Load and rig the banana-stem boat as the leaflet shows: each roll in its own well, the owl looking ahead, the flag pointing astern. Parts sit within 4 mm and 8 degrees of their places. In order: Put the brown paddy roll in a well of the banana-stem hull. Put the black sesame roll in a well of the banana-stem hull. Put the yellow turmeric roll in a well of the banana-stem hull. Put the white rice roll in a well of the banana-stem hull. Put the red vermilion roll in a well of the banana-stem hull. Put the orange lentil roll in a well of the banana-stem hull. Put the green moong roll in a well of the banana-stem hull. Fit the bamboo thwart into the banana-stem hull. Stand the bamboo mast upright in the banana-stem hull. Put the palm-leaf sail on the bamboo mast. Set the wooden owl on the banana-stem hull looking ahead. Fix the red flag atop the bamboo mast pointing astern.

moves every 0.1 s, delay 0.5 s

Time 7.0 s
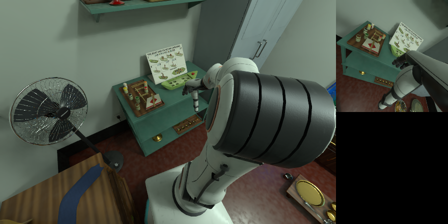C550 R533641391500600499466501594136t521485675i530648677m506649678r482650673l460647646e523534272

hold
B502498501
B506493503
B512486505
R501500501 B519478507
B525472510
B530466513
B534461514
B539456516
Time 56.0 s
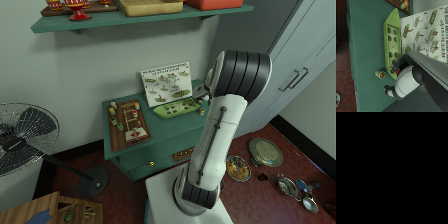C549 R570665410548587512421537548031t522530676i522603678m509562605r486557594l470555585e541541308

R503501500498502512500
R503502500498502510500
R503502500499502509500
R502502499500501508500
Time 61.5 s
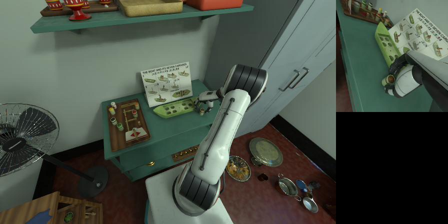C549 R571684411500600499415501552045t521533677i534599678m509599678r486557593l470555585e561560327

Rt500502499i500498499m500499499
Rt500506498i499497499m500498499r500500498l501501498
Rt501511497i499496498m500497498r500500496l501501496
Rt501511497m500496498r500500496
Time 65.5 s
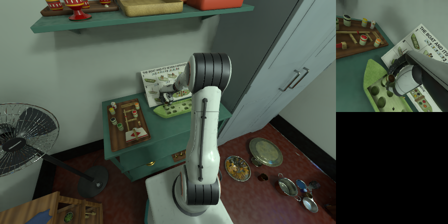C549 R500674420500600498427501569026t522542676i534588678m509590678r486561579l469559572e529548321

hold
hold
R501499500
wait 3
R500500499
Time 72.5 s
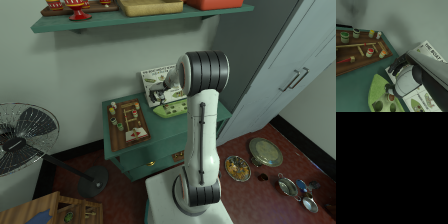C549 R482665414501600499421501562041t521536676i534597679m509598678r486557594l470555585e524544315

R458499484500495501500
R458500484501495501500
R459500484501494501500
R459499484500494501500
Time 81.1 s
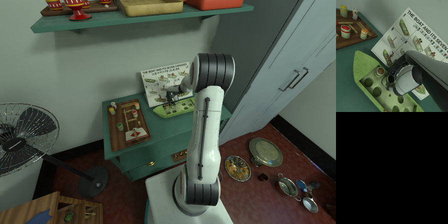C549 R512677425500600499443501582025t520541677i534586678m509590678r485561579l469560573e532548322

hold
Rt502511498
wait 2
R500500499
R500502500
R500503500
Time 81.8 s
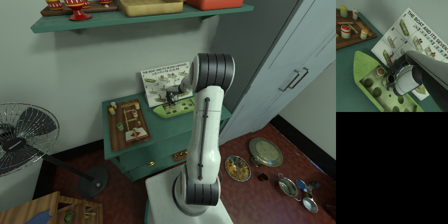C549 R511677425500600499443501582025t520541677i534586678m509590678r486561579l469560572e532548322

R500504499
R500503499
R500503499
R500503499
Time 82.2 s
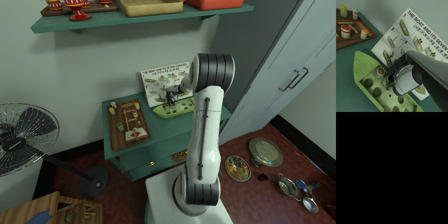C549 R511677425500600499443501582025t521541677i534586678m509590678r486561579l469560572e532548322

R500503499
R500502499
R500501499
R500500499
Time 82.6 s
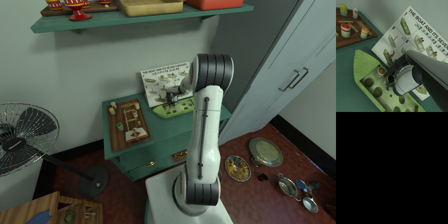C549 R511679425500600499443501582025t521541677i534586678m509590678r486561579l469560572e532549323

hold
hold
Rt501505499i499497499m500497499
Rt501500500i500499500m500499500
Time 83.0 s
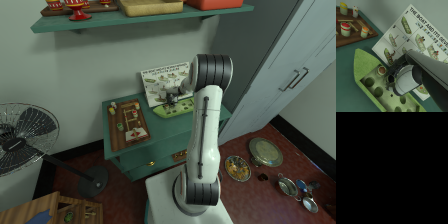C549 R511681425500600499443501582025t521541677i534586678m509590678r486561579l469560572e532550324

Rt500499500i500501500m500501500
Rt500499500i500502500m500502500
Rt499498500i500503500m500503500
Rt500498500i500503500m500503500
Rt500494500i500510500m500507500r500498505l501497503
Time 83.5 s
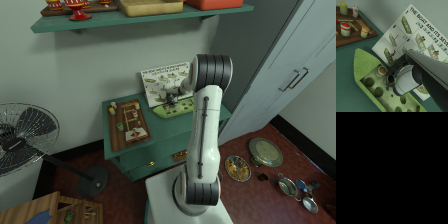C549 R511681425500600499443501582026t521541677i534586678m509590678r486561579l469560572e532550324

Rt500496500m500505500l500498504
Ri500506500r500497509l501497508
Rr500499506
Rr500500505l501500504
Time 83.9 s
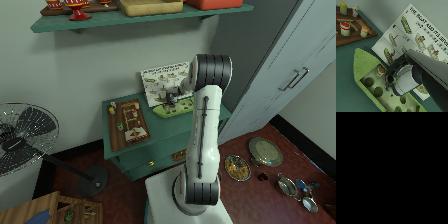C549 R511681425500600499443501582032t521538677i534590678m509593678r486561579l469560572e532550324

Rr500500503l500500502
Rr500500503l500500503
hold
Rr500499502l501500502
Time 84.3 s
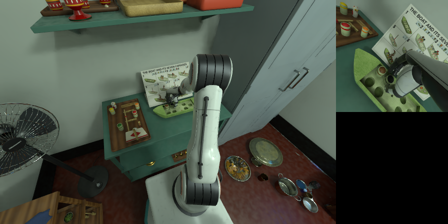C549 R511681425500600499443501582043t521534677i534598678m509598678r486558587l469556579e532550324

hold
Rr500499501
R500495499
R500488499
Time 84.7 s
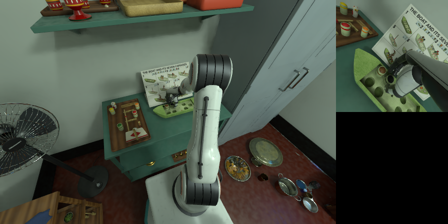C549 R511681425500600499443501582043t521534677i534598678m509598678r486558593l470556584e532550324

R499479499
R499473499
R497470499
R492471498500499500500
R481478497500496500500
R468488496500494500500
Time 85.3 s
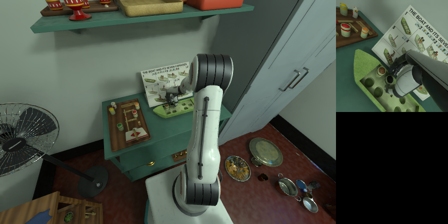C549 R511678425500600499443501582043t521534677i534598678m509598678r486557594l470556584e531548321

R460497495499493500500
R456499495500492500500
R455500494500491500500
R454500494500491500500
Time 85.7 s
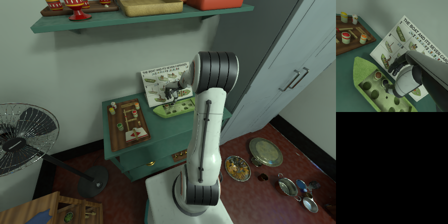C549 R508666425500600500442500581043t521534677i534598678m509598678r486557594l470556584e530544316

R455500494500492501500
R454499493500492501500
R455499493500492501500
R455499494500492501500
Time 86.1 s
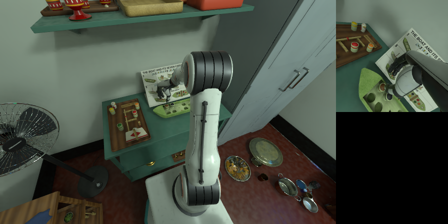C549 R491664423500600499433501574043t521534677i534598678m509598678r486557594l470556584e524545317

R456500494501492501500
R457500494501492501500
R458499494500492501500
R458499494500492501500
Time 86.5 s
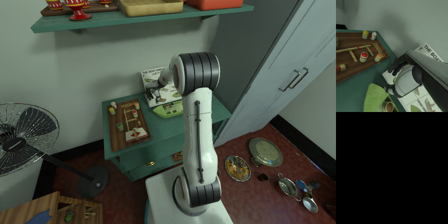C549 R474665421501600499425502567043t521534677i534598678m509598678r486557594l470556584e519546318

R459499495500492502500
R459500494500492502500
R458500494500493501500
R456499494501492501500
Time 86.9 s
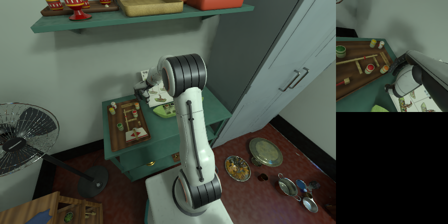C549 R455665418501600499418502557043t521534677i534598678m509598678r486557594l470556584e513549320

R457499494501492501500
R457499494500492501500
R456499494500492501500
R456499494500492502500
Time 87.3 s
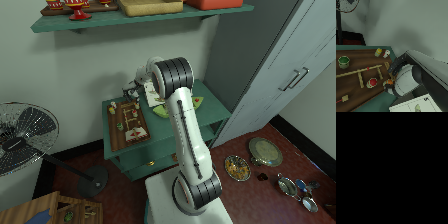C549 R434665416501600498411502545043t521534677i534598678m509598678r486557594l470556584e503555324

R458500493501493502500
R459501494501493501500
R466506495500494501500
R478515497500496501500
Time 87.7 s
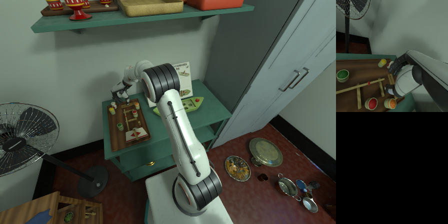C549 R417666414502600499406502535043t521534677i534598678m509598678r486557594l470556584e497560326

R489521499500498502500
R497523500
R501523501
R502520501501500501500
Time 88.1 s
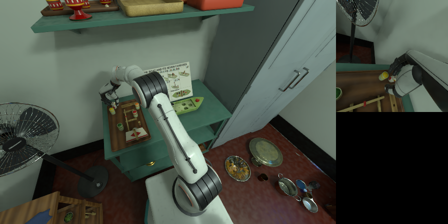C549 R398666411502600499403502524043t521534677i534598678m509598678r486557594l470556584e487569329

R502516501
R502512500
R502507499
hold
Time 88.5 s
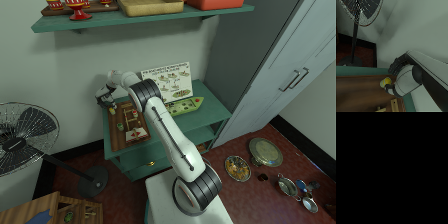C550 R388673407501600498402502519043t521534677i534598678m509598678r486557594l470556584e481575330

hold
hold
R501499500
Rt500505500i500496500m500496500
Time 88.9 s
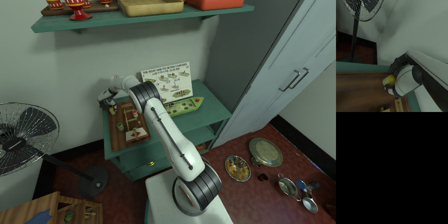C550 R389679407501600499402501519043t521534677i534598678m509598678r486557594l470556584e480577331

R501499501t500507500i500494500m500494500
R502498502t500507500i500494500m500494500
R502498502t500506500i500494500m500494500
Rt500506500i500494500m500494500
Rt500500499i500494500m500499499
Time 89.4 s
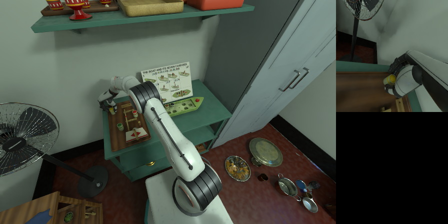C549 R391683410501600499402501520043t521534677i534598678m509598678r486557594l470556584e482580334

Ri499494500
Rt500506499i499499500m499496499
Rt500511498i499499499m499494499r500500499l500500499
Rt501513498i500498499r500500496l500500496
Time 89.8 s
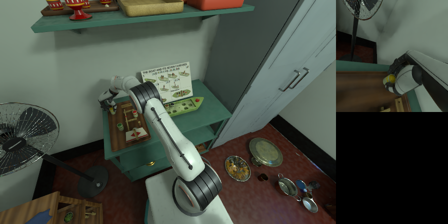C550 R389680408501600499402501519029t522541677i534591678m509592679r486557594l470556584e480578332

Ri500496499m500494498l501500496
Rr500500496l501501496
Rr500500496l501501496
Rr500501496
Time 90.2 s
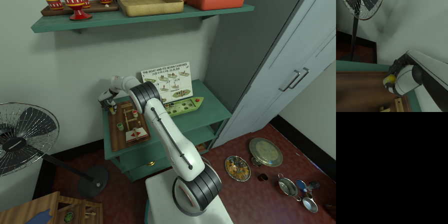C550 R389680408501600499402501519027t521540677i534586679m509591678r486557594l470556584e480578332

R502499499r500501496l500501497
Rr500501496l500501497
hold
Rm500493497r500501497l500501497
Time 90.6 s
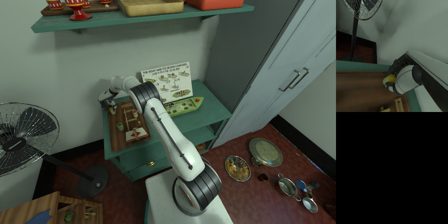C549 R391683411501600499402501520025t522542677i534587679m509591679r486557589l470556580e482581334

hold
R501495500r499502498
R501488500
R501478499
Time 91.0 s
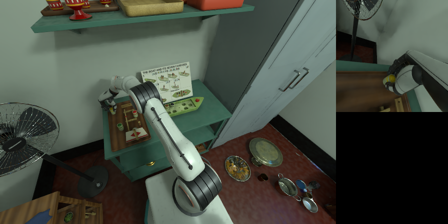C550 R389680408501600499402501519025t522542677i534587679m509591679r486558584l470558576e480578332

R502471498
R503466499
R505464499
R514469500500499500500
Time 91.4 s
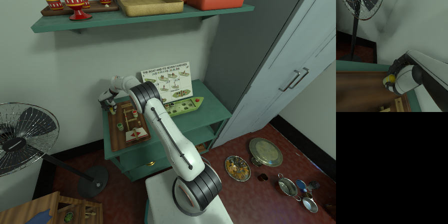C550 R389680408501600499402501519025t522542677i534587679m509590679r486559581l470559573e480578332

R527481500500497500500t500510498r500502499l500501500
R538491501499496500500t500511497
R543495501499496500500t500512497i499496498
R544497501499495499500t500513497m499492497
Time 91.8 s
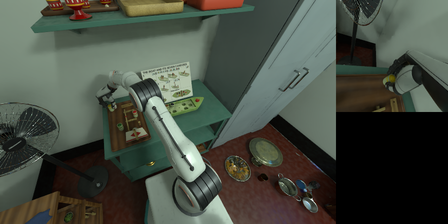C550 R389669408500600500402500519025t522542677i534587679m509591679r485560581l469559573e482572329

R544500500499495499500i499495498r500500499l500500499
R545501501499495499500
R547500501499495499500
R547499501499496500500
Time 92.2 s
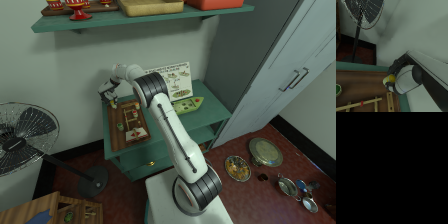C549 R404663412500600500401500516025t522542677i534586679m509591679r486561580l469560573e492566330

R546499499499496500500
R545499498499495499500
R545499500499495499500
R544500500499495499500
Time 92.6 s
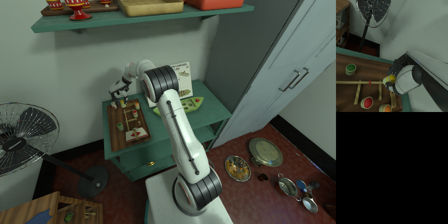C549 R423663412500600500400500508025t521542677i534586678m509590678r486561579l468560572e501560329

R544501500499495499500
R544502500499496499500
R547501500499495499500
R548499499499495499500
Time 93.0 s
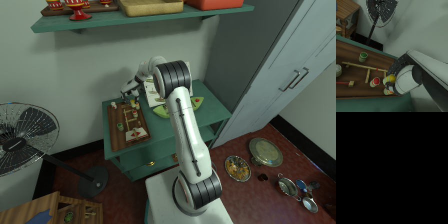C549 R442662412500600500400500502025t521542677i534586678m509590678r486561579l468560572e509556328

R545498499499495499500
R544499499499496499500
R544499500499496499500
R546499500499495499500
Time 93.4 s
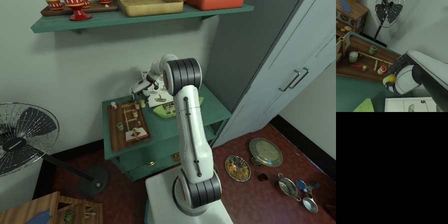C549 R458663412500600500400500496025t521542677i534586678m509590678r486561579l468560572e515555329

R545500500499495499500
R545501501499495499500
R544501501499495499500
R543501500499496499500
